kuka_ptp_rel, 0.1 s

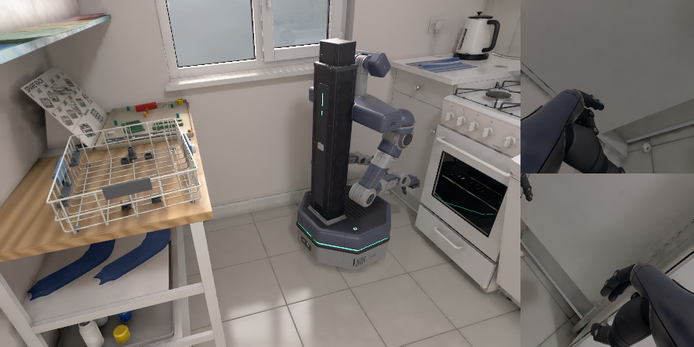R joints -4 -33 -10 112 -5 -22 -1, 361 -104 302, 33 8 -94, 92 22 34, 40, tips 15 19 125, 23 74 125, 6 74 125, -10 40 66, -21 39 59. L joints 20 -22 -16 95 -12 -12 6, 440 193 262, 42 3 -91, -90 -8 -42, 72, tips 15 12 123, 15 -106 123, 6 -43 74, -10 -40 66, -21 -39 60. Torso joints 116. Base. Camera -1000 -1136 1328, 35 79 -50, 90 -43 -6

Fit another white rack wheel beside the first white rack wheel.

R: PTP_REL {A1 -0.10, A2 -1.25, A3 -0.15, A4 0.38, A5 -0.25, A6 0.89, A7 -0.05}
R: GRIP(40.4)
L: GRIP(71.9)
SET_base({forward 6.1, left 0.0, turn_left -0.25})
